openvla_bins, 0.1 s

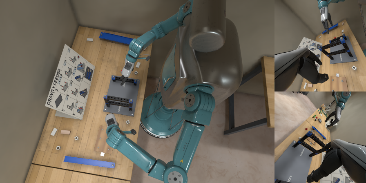R -72 -89 1142, -20 32 92, -43 82 -38, 61, tips 15 -5 125, 15 99 126, 6 44 74. L -132 176 1006, -5 36 93, 43 85 -30, 22, tips 15 -21 124, 16 -73 125, 6 -43 74. Base. Camera 1282, 5 -36 -93

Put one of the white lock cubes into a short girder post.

134 119 141 125 135 135 147 128 132 128 128 123 128 128 128 129 128 128 128 128 128 128 57 128 128 128 128 128 128 128 128 128 128 128 128
